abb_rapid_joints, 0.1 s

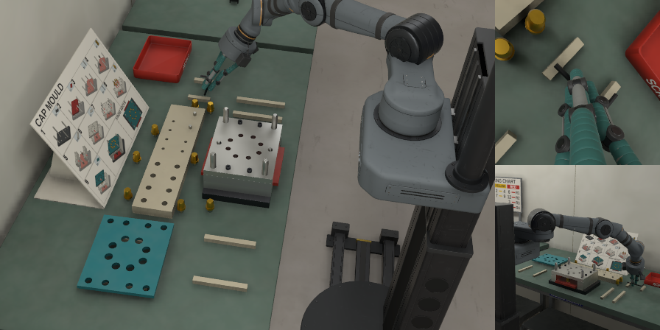R joints 88 -51 90 38 30 46 -172, 607 -410 36, 51 15 -85, 86 1 51, 12. Torso joints 882. Base. Camera 275 1214 1304, 9 -71 -70, -99 -16 4
MoveAbsJ [88.4,-51.4,90.2,37.8,29.7,46.0,-171.5], vmax, fine, tool0;
g_MoveTo 11.5;
Set_torso [881.6];
Set_base [0.0,0.0,0.0];

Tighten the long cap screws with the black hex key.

MoveAbsJ [89.2,-52.2,89.8,36.9,28.4,47.3,-171.1], vmax, fine, tool0;
g_MoveTo 23.7;
Set_torso [867.5];
Set_base [0.0,-0.1,0.0];
